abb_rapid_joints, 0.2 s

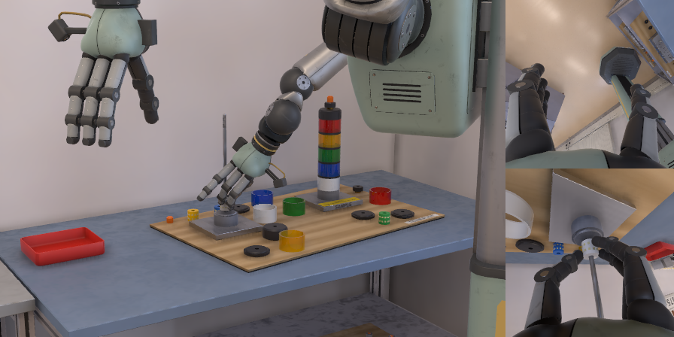R joints 84 64 -121 114 -26 -37 38, 545 -306 84, 56 3 -83, 9 99 10, 21, tips 0 -18 145, 23 12 144, 0 20 147, -23 82 144. L joints 14 130 -6 127 -72 36 -144, 338 446 405, 0 0 -100, 0 -100 0, 126, tips 0 76 145, 23 -74 147, 0 -74 147, -23 -74 147. Torso joints 796. Base. Camera -246 1357 608, 39 -89 -24, -92 -40 0
T_ROB_R: MoveAbsJ [84.3,63.8,-121.3,114.3,-25.8,-37.1,38.3], vmax, fine, tool0;
T_ROB_R: g_MoveTo 21.0;
T_ROB_R: Set_thumb [0.0,-18.3,144.9];
T_ROB_R: Set_index [23.0,12.0,144.3];
T_ROB_R: Set_middle [0.0,20.4,146.8];
T_ROB_R: Set_ring [-23.0,82.0,143.8];
T_ROB_L: MoveAbsJ [13.9,129.7,-5.6,127.3,-72.3,36.5,-143.8], vmax, fine, tool0;
T_ROB_L: g_MoveTo 126.1;
T_ROB_L: Set_thumb [0.0,75.7,144.9];
T_ROB_L: Set_index [23.0,-74.1,146.5];
T_ROB_L: Set_middle [0.0,-74.1,146.5];
T_ROB_L: Set_ring [-23.0,-74.1,146.5];
Set_torso [796.1];
Set_base [0.0,0.0,0.0];

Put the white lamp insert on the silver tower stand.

T_ROB_R: MoveAbsJ [83.3,63.3,-121.7,113.4,-24.0,-37.1,37.4], vmax, fine, tool0;
T_ROB_R: g_MoveTo 6.3;
T_ROB_R: Set_thumb [0.0,-12.0,143.0];
T_ROB_R: Set_index [23.0,11.9,144.4];
T_ROB_R: Set_middle [0.0,9.8,143.8];
T_ROB_R: Set_ring [-23.0,81.6,144.0];
T_ROB_L: MoveAbsJ [13.9,129.7,-5.7,127.4,-72.3,36.4,-143.8], vmax, fine, tool0;
Set_base [-0.1,0.0,0.0];
